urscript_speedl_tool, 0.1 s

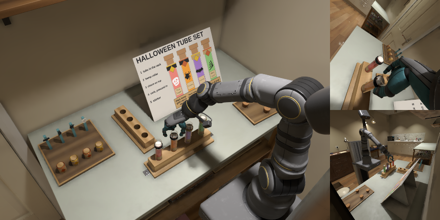R 31 807 615, -3 100 -2, -100 -3 -8, 29, tips 12 11 104, 12 67 106, 6 37 62. Base. Camera 960, 0 74 67, 100 0 0

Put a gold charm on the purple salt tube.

speedl(in_tool([-0.082, 0.078, -0.121, 0.05, -0.04, -0.04]), a=5)
rq_move(164)
set_thumb([0.000, 0.000, 0.000])
set_index([0.000, 0.000, 0.000])
set_middle([-0.005, 0.001, 0.012])
set_base([0.000, 0.000, 0.00])
